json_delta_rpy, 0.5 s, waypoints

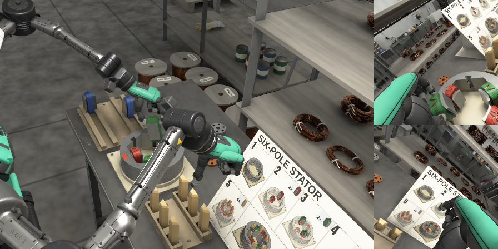R 535 -338 1075, 0 0 -100, 100 0 0, 72, tips 15 -12 123, 15 106 124, 6 44 75, -10 40 66, -21 39 59. L 551 53 945, 8 -21 -98, -86 48 -17, 21, tips 15 -22 124, 15 -70 125, 6 -44 63, -10 -42 56, -22 -41 51. Camera 132 -879 1742, 39 68 -62, 88 -47 4

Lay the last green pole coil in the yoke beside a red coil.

{"right": {"position": {"x": -0.8, "y": -0.9, "z": 0.8}, "rotation": {"roll": 0.5, "pitch": -0.2, "yaw": -0.2}, "grip": 0.74, "thumb": {"thumb_x": -0.2, "thumb_y": 0.4, "thumb_z": 0.1}, "index": {"index_x": 0.2, "index_y": 0.1, "index_z": 0.4}, "middle": {"middle_x": -0.1, "middle_y": -0.9, "middle_z": 0.5}, "ring": {"ring_x": -0.1, "ring_y": 0.0, "ring_z": -0.1}, "little": {"little_x": 0.8, "little_y": 0.2, "little_z": -0.3}}, "left": {"position": {"x": -3.4, "y": 1.5, "z": -2.0}, "rotation": {"roll": 2.7, "pitch": 2.3, "yaw": 0.0}, "grip": 0.06, "thumb": {"thumb_x": 2.4, "thumb_y": -24.8, "thumb_z": -7.1}, "index": {"index_x": 3.2, "index_y": 23.8, "index_z": -7.4}, "middle": {"middle_x": 0.0, "middle_y": -0.1, "middle_z": 0.0}, "ring": {"ring_x": -0.1, "ring_y": -0.1, "ring_z": -0.4}, "little": {"little_x": 0.7, "little_y": 0.8, "little_z": 0.8}}}
